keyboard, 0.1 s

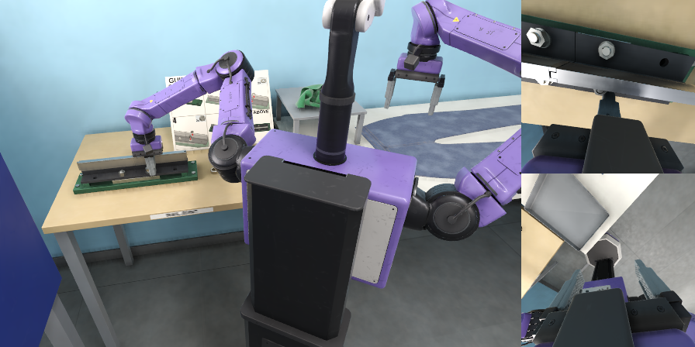R 373 359 833, 0 100 0, 91 0 -42, 94. L -380 668 1012, 0 100 0, 98 0 18, 0. Base. Camera 1527, -1 56 83, 100 1 0

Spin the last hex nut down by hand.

L> a8 s2
